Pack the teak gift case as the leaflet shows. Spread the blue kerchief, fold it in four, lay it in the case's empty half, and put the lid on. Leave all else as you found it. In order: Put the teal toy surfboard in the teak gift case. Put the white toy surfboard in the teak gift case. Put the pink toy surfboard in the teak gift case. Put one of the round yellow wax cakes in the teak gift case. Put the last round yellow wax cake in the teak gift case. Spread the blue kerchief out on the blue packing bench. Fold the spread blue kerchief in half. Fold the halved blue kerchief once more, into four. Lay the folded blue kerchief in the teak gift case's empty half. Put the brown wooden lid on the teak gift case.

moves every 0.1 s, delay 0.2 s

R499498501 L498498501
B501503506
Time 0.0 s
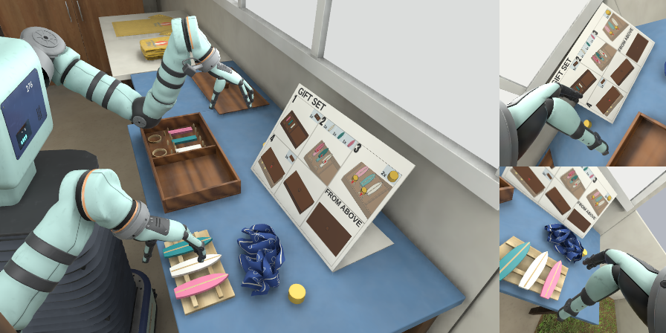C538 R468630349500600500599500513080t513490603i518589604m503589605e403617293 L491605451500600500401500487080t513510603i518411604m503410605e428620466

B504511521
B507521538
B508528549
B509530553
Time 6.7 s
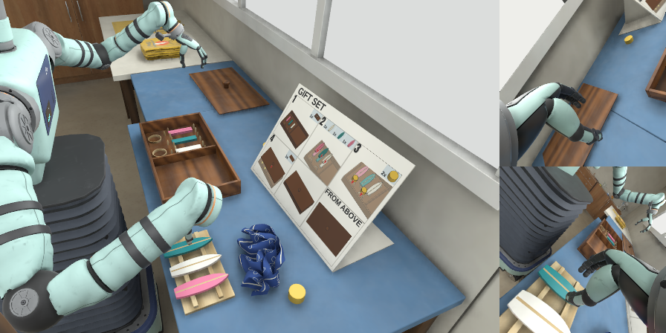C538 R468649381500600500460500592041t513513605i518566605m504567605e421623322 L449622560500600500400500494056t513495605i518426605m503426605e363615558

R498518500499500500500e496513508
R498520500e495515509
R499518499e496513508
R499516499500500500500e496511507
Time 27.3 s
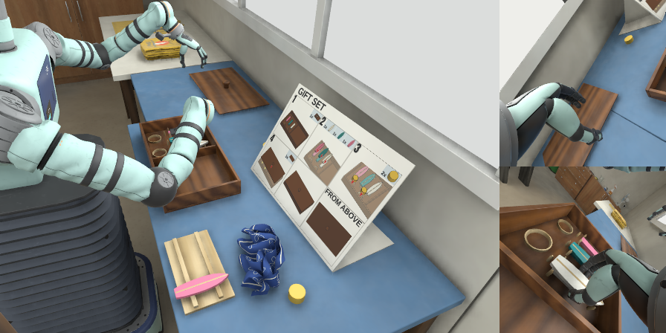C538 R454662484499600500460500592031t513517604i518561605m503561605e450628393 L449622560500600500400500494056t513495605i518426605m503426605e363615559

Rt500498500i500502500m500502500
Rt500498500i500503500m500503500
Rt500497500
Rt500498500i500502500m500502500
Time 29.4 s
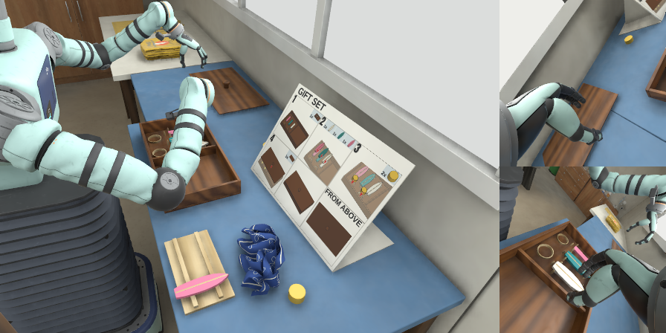C538 R458641463501600501460500592040t512513604i518565605m503565605e457619374 L449622560500600500400500494056t513495605i518426605m503426605e363615559

R509500448
R509499449
R508499449
R508499448e483494460
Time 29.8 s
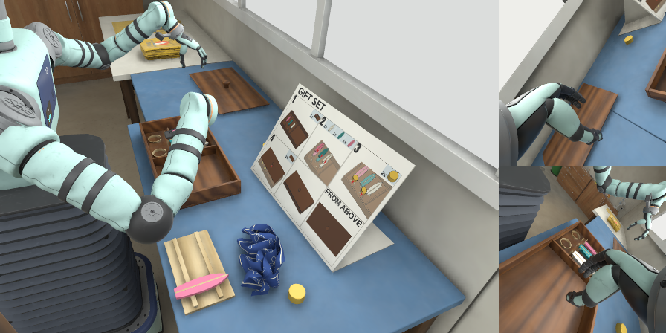C538 R462640443500600501460499592040t512513604i518565605m503565605e453617353 L449622560500600499400500494056t513495605i518426605m503426605e363615559

R508499448e480493462
R508500449e480489464
R509500449e479487466
R509499449e479487469
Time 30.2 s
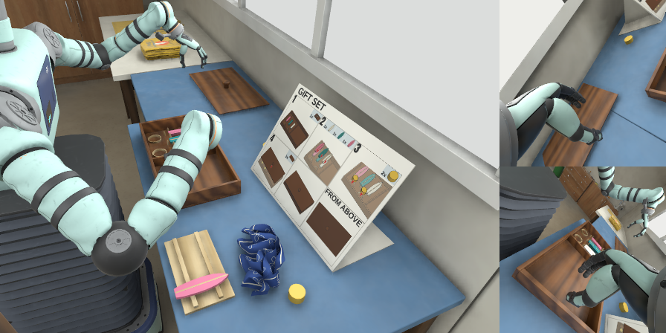C538 R466640421500600501460499592040t512513604i518565605m503565605e445613335 L449622560500600500400500494056t513495605i518426605m503426605e363615559

R508499448e478486472
R508499448
R508499448
R508500449
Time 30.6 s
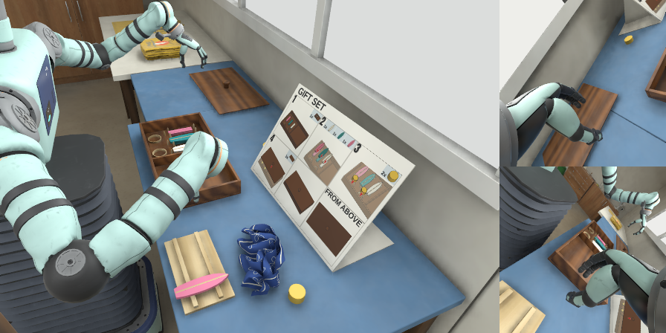C538 R470640399500600501460499592040t512513604i518565605m503565605e435607322 L449622560500600500400500494056t513495605i518426605m503426605e363615558

R509500449
R508502449
R508506450e485494490
R507513454e490502495
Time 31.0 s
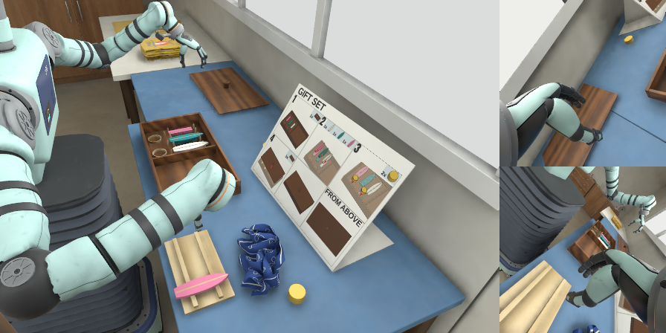C538 R474640377500600501460499592040t512513604i518565605m503565605e426600314 L449622560500600500400500494056t513495605i518426605m503426605e363615558

R506520460
R504519471
R502514481
R500507490
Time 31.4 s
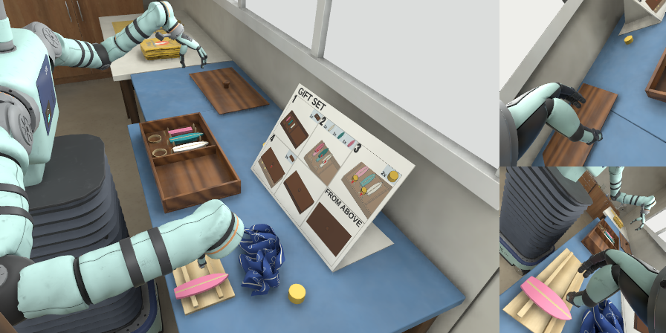C538 R478647358500600501460499592040t512513604i518565605m503565605e422602312 L449622560500600500400500494056t513495605i518426605m503426605e363615559

hold
hold
hold
hold
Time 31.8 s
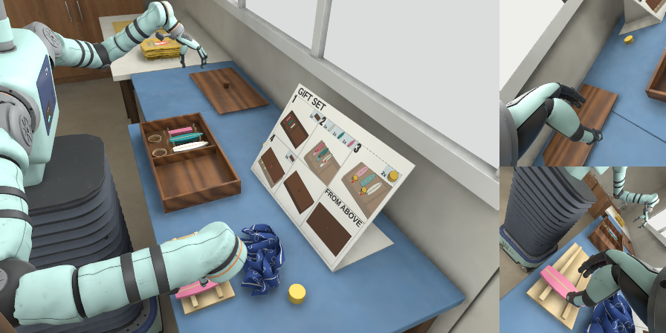C538 R478650355500600500460500592040t512513604i518565605m503565605e422603312 L449622560500600500400500494056t513495605i518426605m503426605e363615559

hold
hold
R499499501
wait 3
R499508500
R499517500
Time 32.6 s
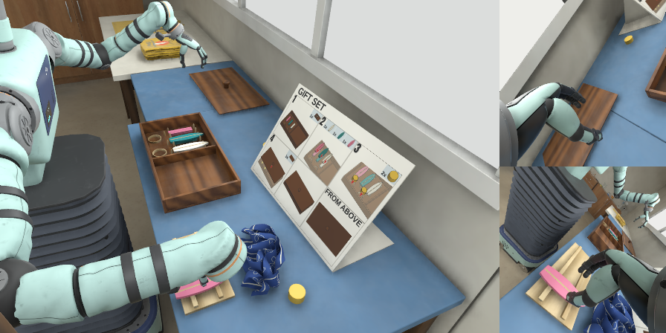C538 R478650355500600500460500592040t512513604i518565605m503565605e422603312 L449622560500600500400500494056t513495605i518426605m503426605e363615559

R499518500
R499517501
R498515501
R498512500
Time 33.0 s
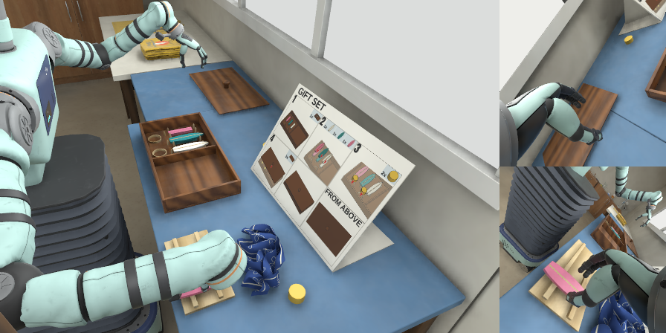C538 R478657355500600500460500592040t512513604i518565605m503565605e422608314 L450622560500600500400500494056t513495605i518426605m503426605e363615559

R499507500
hold
hold
Rt500503500i500497500m500497500
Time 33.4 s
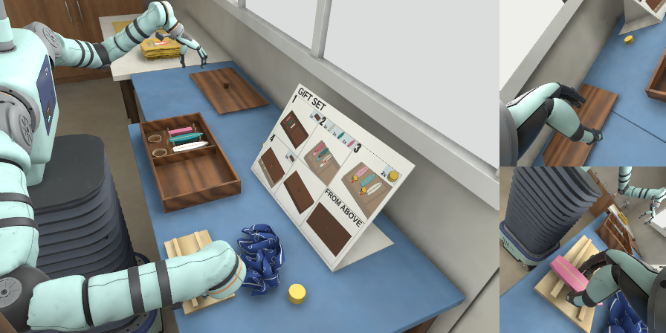C538 R478662355500600500460500592040t512513604i518565605m503565605e422611315 L449622560500600500400500494056t513495605i518426605m503426605e363615559

Rt500508500i500495500m500495500
Rt500505500m500495500
Rt500504500i500495500m500495500
Rt501500500i500499500m500499500
Rt501505499i500497499m500499499
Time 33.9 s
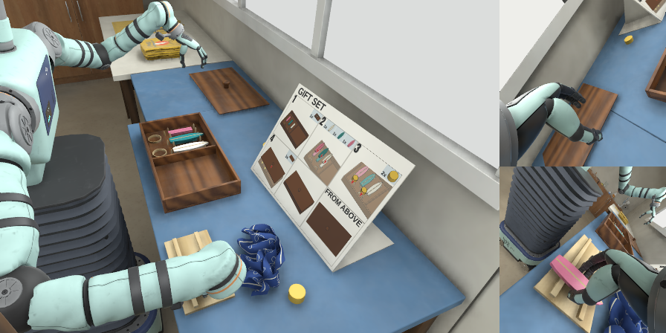C538 R478662355500600500460500592031t512517604i518561605m503561606e421611315 L449622560500600500400500494056t513495605i518426605m503426605e363615559

Rt501508499i500497499
Ri500496499m500498499
Rt500507499
R499496500
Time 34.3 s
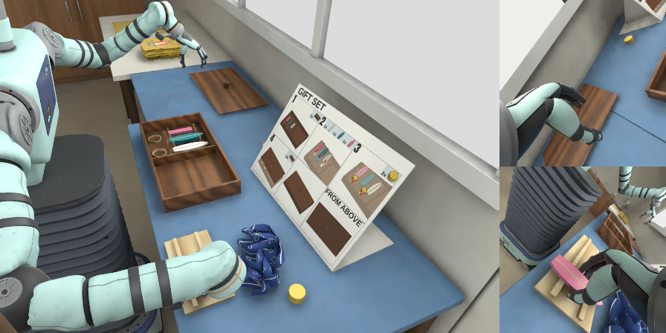C538 R478662355500600500460500592030t513518604i518561605m503561605e421611315 L450622560500600500400500494056t513495605i518426605m503426605e363615559

R499486500
R498474501
R498466503
R498462506
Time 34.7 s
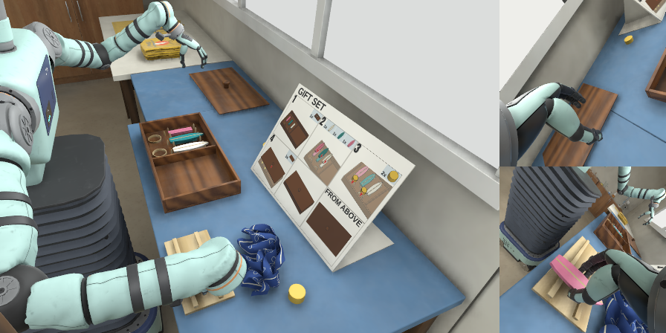C538 R478655355500600500460500592030t513518604i518561605m503561605e421607314 L450622560500600500400500494056t513495605i518426605m503426605e363615559

R495465516501500500500
R493472528502500500500
R491484540503500501500
R489494548503500502500e512513510
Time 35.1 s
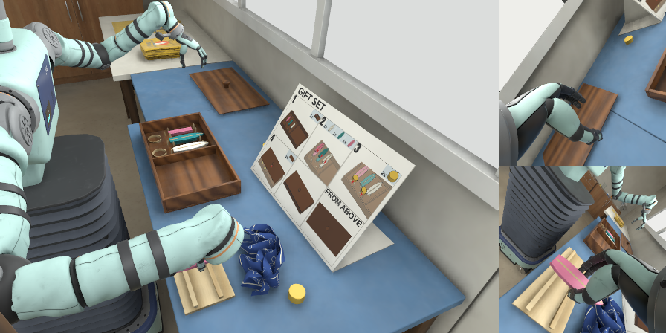C538 R476641365500600501460499592030t513518604i518561605m503561605e423599312 L449622560500600500400500494056t513495605i518426605m503426605e363615559

R488498552503500501500e514518513
R488498553503500501500e516519515
R488498553504501501500
R488498553504501501500
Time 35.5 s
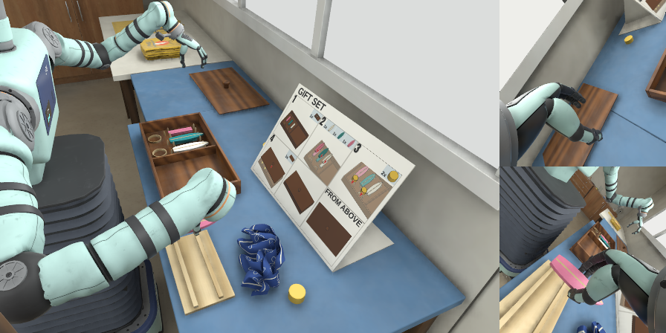C538 R472641385498600504460496592030t513518604i518561605m503561605e429605317 L450622560500600500400500494056t513495605i518426605m503426605e363615558

R488499553504500501500
R488499553504500501500
R488498553504500501500
R488498553504500501500e519521534
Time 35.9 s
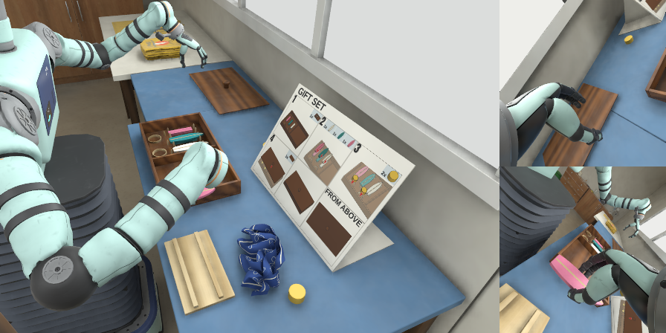C538 R466641408496600508461491592030t513518604i518561605m503561605e437612327 L449622560500600500400500494056t513495605i518426605m503426605e363615559

R487498553504500501500e518521537
R487498553504500500500e517518538
R488499553504500500500e516516541
R489498553503501501500e515514543
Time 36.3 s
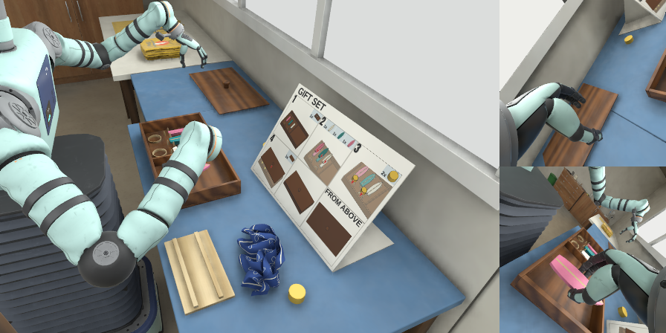C538 R460641434494599513461486591030t513518604i518561605m503561605e446620342 L449622560500600500400500494056t513495605i518426605m503426605e363615558

R488498553503501501500e512513544
R487499552504500500500e509512545
R487498552504500500500e507510546
R488498553504500501500e504508547
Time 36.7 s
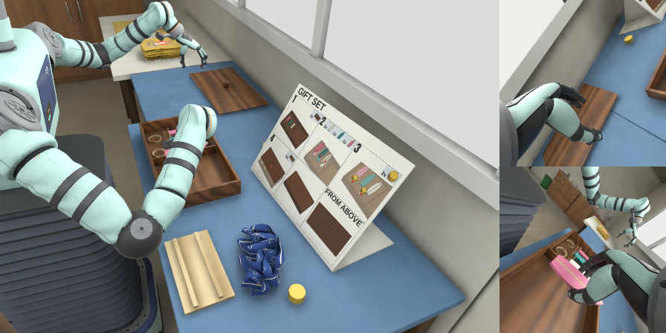C538 R455640458493598517461481590030t513518604i518561605m503561605e451625361 L449622560500600500400500494056t513495605i518426605m503426605e363615559

R488498553e501506548
R488499552503501500500
R487499552504501500500
R487499552504500500500
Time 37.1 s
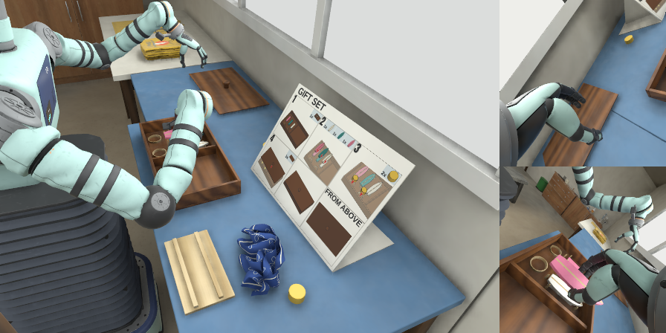C538 R450640481491597521462477590030t513518604i518561605m503561605e452627382 L449622560500600500400500494056t513495605i518426605m503426605e363615559

R488502549504500500500
R489506545503500500500e494493537
R490513539502501500500e494493532
R492519533
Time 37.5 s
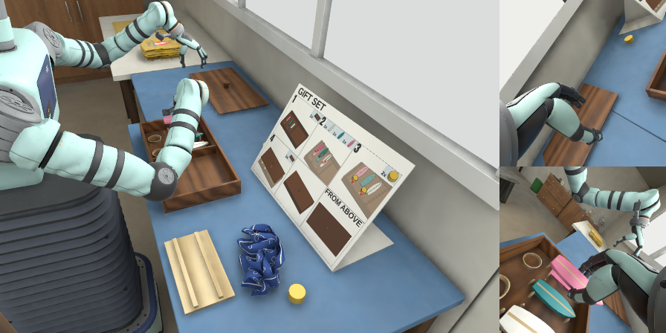C538 R446642500489596524462474589030t513518604i518561605m503561605e450625401 L449622560500600500400500494056t513495605i518426605m503426605e363615559

R493518525
R495514517t499506499m501497500
R497508508
R498502502
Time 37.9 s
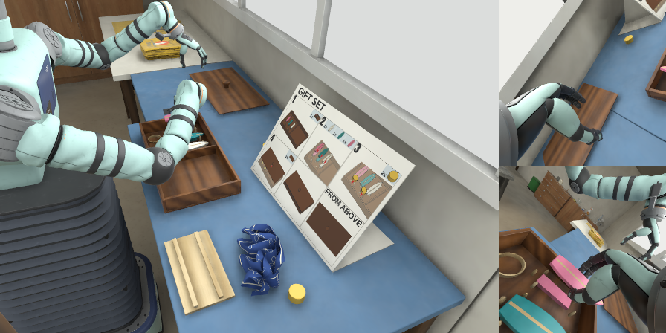C538 R443650512489596525463473589030t513518604i518561605m503561605e445625410 L449622560500600500400500494056t513495605i518426605m503426605e363615559

hold
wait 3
R499498498
hold
hold
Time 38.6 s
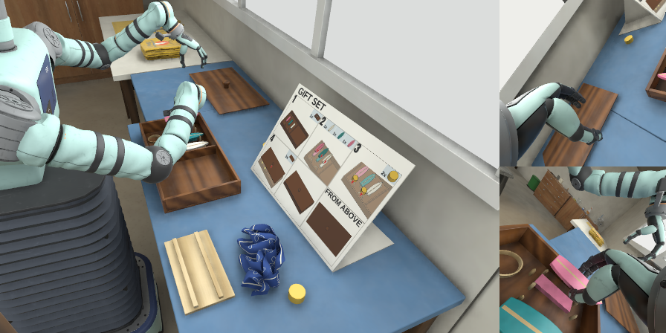C538 R443651513490596525463473589030t512518604i518561605m504561606e445625411 L449622560500600500400500494056t513495605i518426605m503426605e363615559

Rt501506499
hold
hold
R499507497
R498515496501501501500
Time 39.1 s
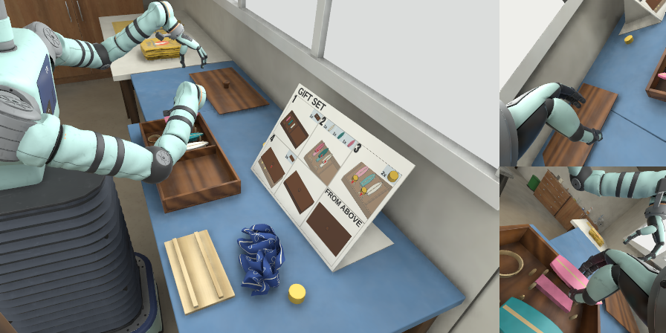C538 R443651513490596525463473589030t512518604i518561605m504561606e445625411 L449622560500600500400500494056t513495605i518426605m503426605e363615559

R498516496
R499513497
R499512498
R499511499t501505499i500497500m500498499
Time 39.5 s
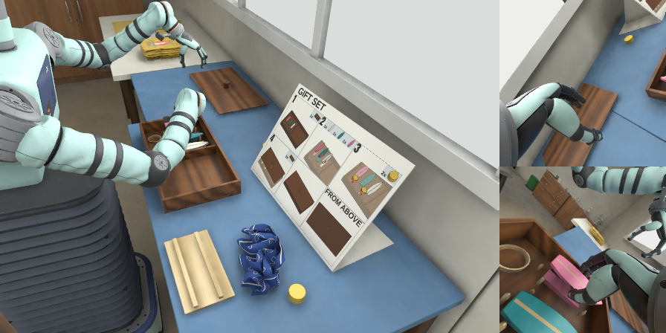C538 R443658512489596526464472589030t512518604i518561605m504561606e442629410 L449622560500600500400500494056t513495605i518426605m503426605e363615559

R499506499t500502500i500499500m500499500
Rt500499500i500501500m500501500
Ri500502500m500502500
Rt500498500i500502500m500503500
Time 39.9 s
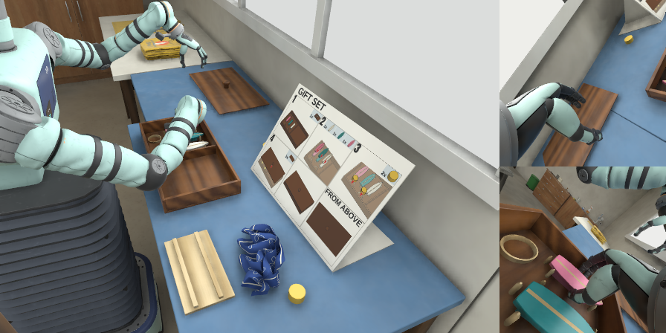C538 R443661512489596526464472589032t512516605i518562605m504561606e441630410 L449622560500600500400500494056t513495605i518426605m503426605e363615559

Rt500498500i500503500m500504500
Rt500497500m500505500
Rm500506500
Rm500507501
Rm500507501
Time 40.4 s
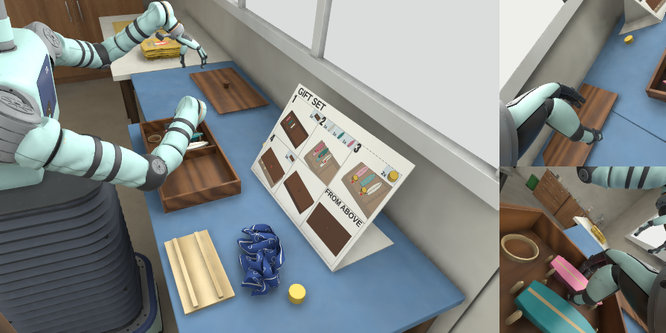C538 R443661511489596526464472589037t512514605i518565605m504562605e441630409 L449622560500600500400500494056t513495605i518426605m503426605e363615559

Rm500508501
hold
Rm500507500
hold
Rm500507500
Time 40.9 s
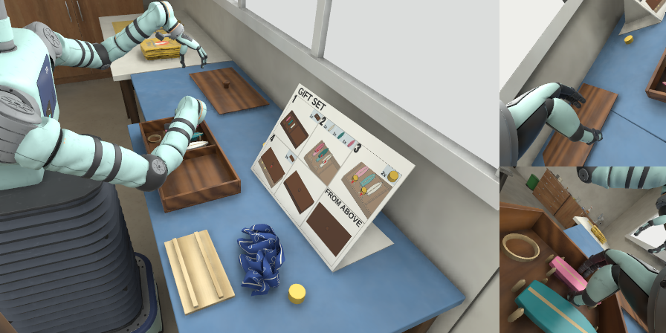C538 R443661511489596526464472589038t512514604i518565605m504565605e441630410 L449622560500600500400500494056t513495605i518426605m503426605e363615559

R499496500
R499486500t500498500
R499474500
R499466498t500499500
R501463495m500498500
R508466484499503500500m500495500
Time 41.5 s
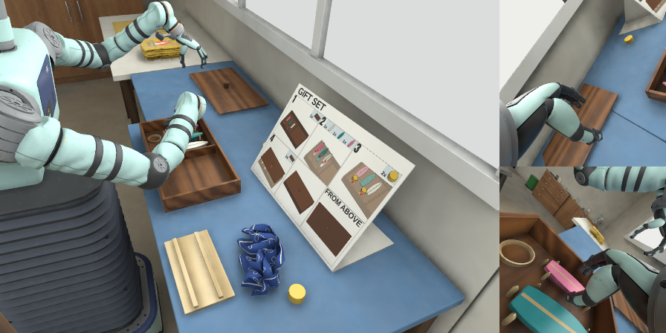C538 R443652512489596526464472589043t512512604i518565605m504571606e444627409 L449622561500600500400500494056t513495605i518426605m503426605e363615559

R513472473498505500500t500501500i500501500e520488477
R518483463498507501500
R523493456498509501500
R524498453497509501500m499499500
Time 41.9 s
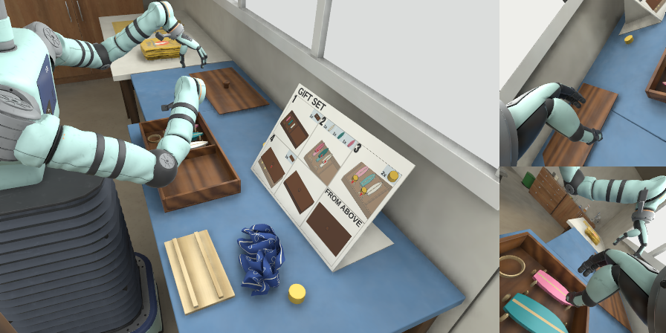C538 R447641504491596525469474591041t512513605i518565605m504567606e452623399 L449622560500600499400500494056t513495605i518426605m503426605e363615559

R524499452497509501500
R524499453497510501500
R524499453497510501500t500497500i500503500m500502500
R524499453497509501500
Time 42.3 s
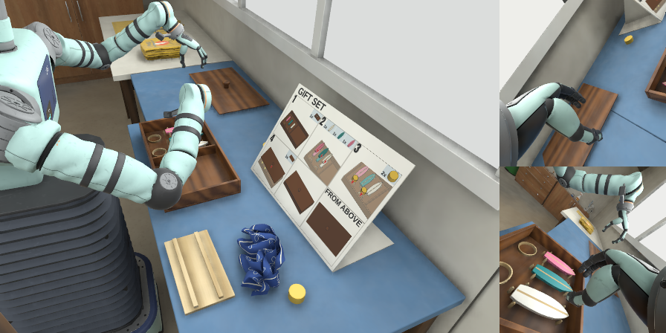C538 R458641483494597523483476596040t512513605i518566605m503566606e455623380 L449622560500600500400500494056t513495605i518426605m503426605e363615559

R524500452497509500500e496496461
R524499453497510500500e494496463
R525499453497510501500e494493464
R525499453497510501500e493491465
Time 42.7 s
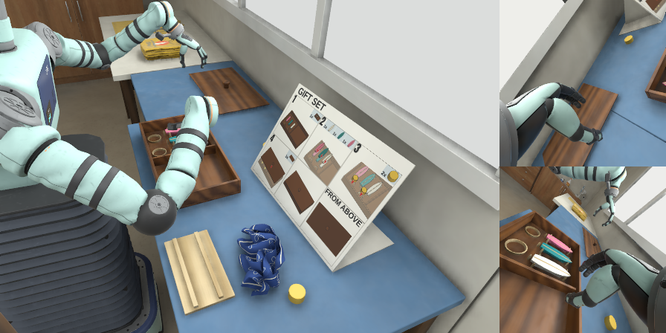C538 R469640463496598520498480598045t512511604i518568605m503568606e454621362 L449622560500600499400500494056t513495605i518426605m503426605e363615559

R524499453497510501500e492490467
R523499453497510501500e491489469
R524499453497509500500t500498500i500502500m500502500e490488471
R524499454497509500500e490488474
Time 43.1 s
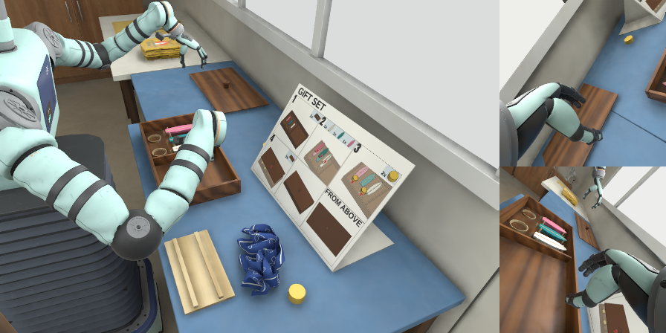C538 R482640440498599516515485598045t512510604i518568605m503568606e450616346 L449622560500600500400500494056t513495605i518426605m503426605e363615559

R523499454497510500500e490488477
R523498454496510500500t500496500i499504500m500504500e490488479
R524498454497510501500t501498500i499501500m500502500
R524499455497510501500
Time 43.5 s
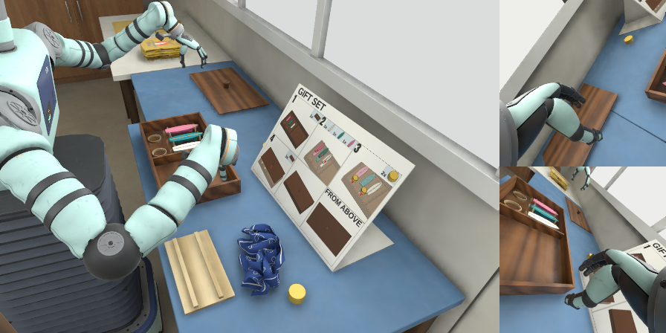C538 R492640422499599512528488595048t512509605i518570605m503570606e445611334 L449622560500600500400500494056t513495605i518426605m503426605e363615559

R524498455497510500500t500498500i500502500m500502500
R523498454497510500500t500498500
R523499454497510500500
R523498455497509500500
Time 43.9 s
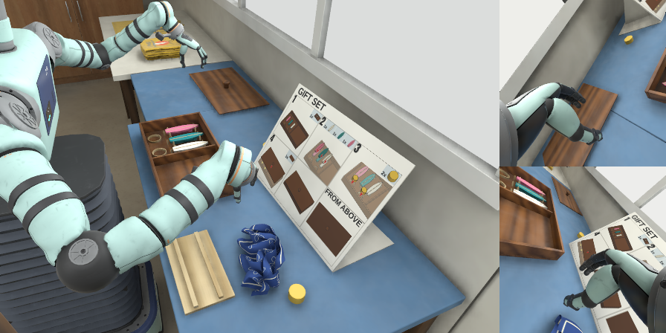C538 R503640402500600509542492590053t513506605i517572605m503573606e441606327 L449622560500600500400500494056t513495605i518426605m503426605e363615559

R523498454497509500500
R524498455497510500500
R524499455496510500500
R523501455496510500500
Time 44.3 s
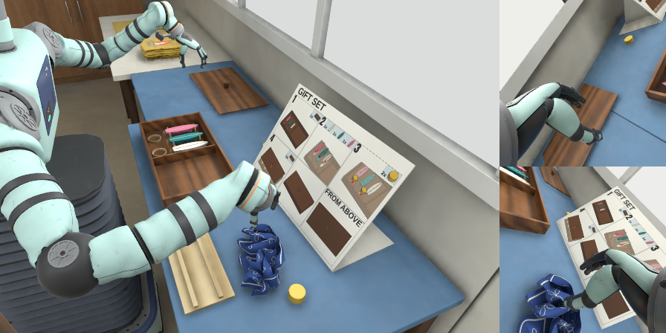C538 R516640379500600505556496583056t513505605i517574605m503574606e439602324 L449622560500600500400500494056t513495605i518426605m503426605e363615559

R522505456497510500500
R520514460498506500500
R518521466
R513520475
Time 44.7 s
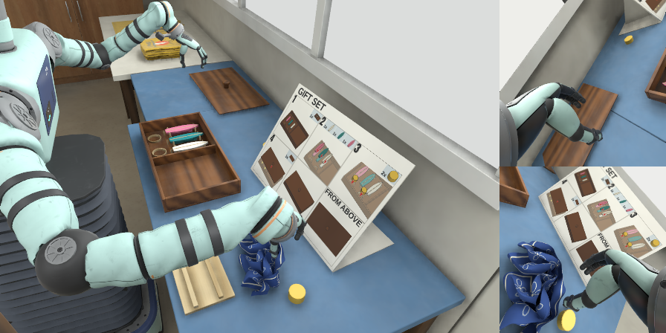C538 R526644360499600501566500575056t513505605i518574605m503574606e441602326 L449622560500600500400500494056t513495605i518426605m503426605e363615559

R507514485
R503507493
R500501499
hold
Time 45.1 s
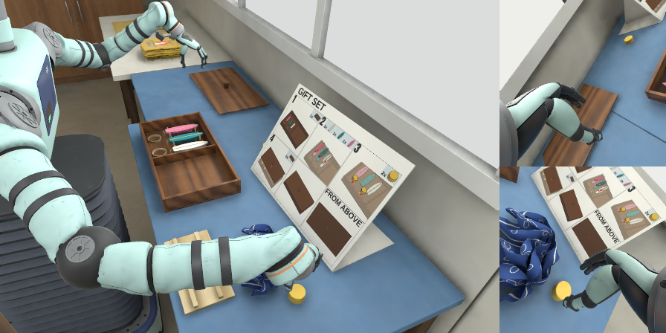C538 R530650352499600501566500575056t513505605i517574605m503574606e444605330 L450622560500600500400500494056t513495605i518426605m503426605e363615559

hold
hold
hold
R499498501
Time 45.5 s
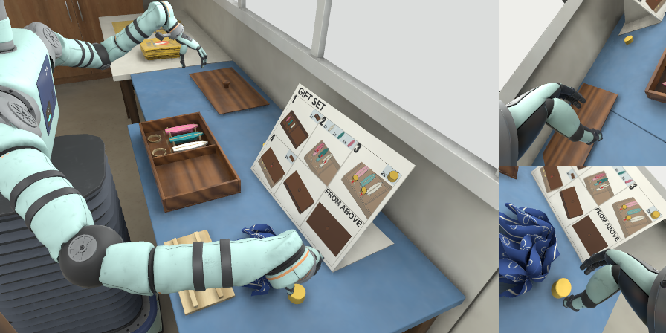C538 R531651352500600500566500575056t513505605i517574605m503574606e444605330 L450622560500600500400500494056t513495605i518426605m503426605e363615559

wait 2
R498508501500501500500
R498517501
R498519500
R498517500
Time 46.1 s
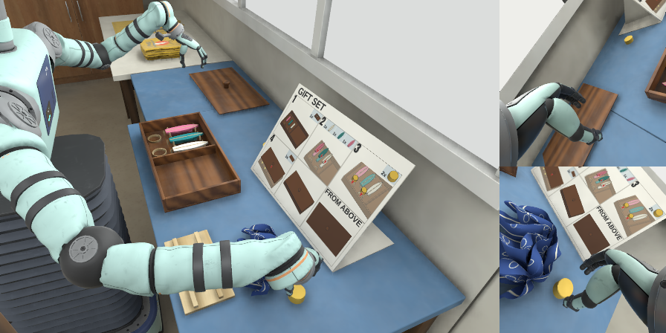C538 R530656352500600500567500574056t513505605i518574605m503574606e444607331 L449622560500600500400500494056t513495605i518426605m503426605e363615559

R498515500
R498512500
R499506500
R499501500
